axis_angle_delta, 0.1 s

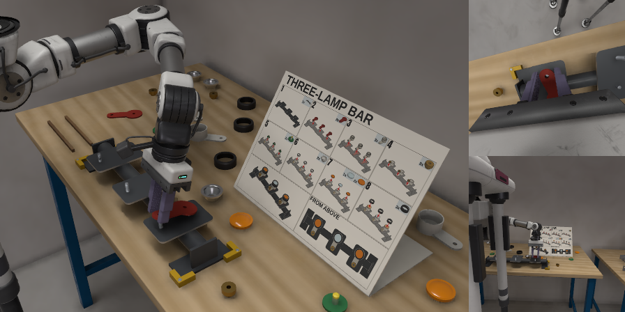R 408 -307 97, -27 1 -96, 1 100 0, 30. Base. Camera 82 -1007 711, 50 68 -54, 80 -59 -1

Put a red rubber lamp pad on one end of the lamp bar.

position: 0.1 0.0 -0.1; rotation: 0.09 1.00 0.00 2.9; gripper: 0.0
base: 0.0 0.0 0.0
